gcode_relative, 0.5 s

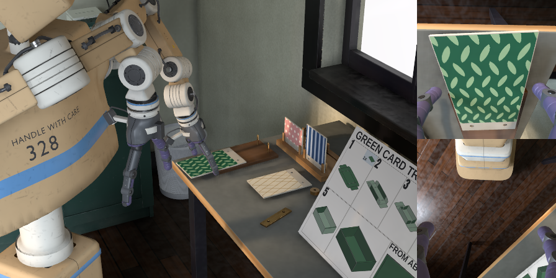R 283 23 313, 0 0 -100, 0 100 0, 126, tips 0 -74 146, 0 74 147. L 98 582 26, 17 26 -95, -83 55 0, 115, tips 0 66 146, 0 -65 147. Base. Camera 951 -944 1015, -43 78 -46, 88 47 -2

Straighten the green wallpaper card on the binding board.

T2 G91 G1 X0.7 Y1.6 Z-4.6 A0.0 B0.0 C0.0 S115.4
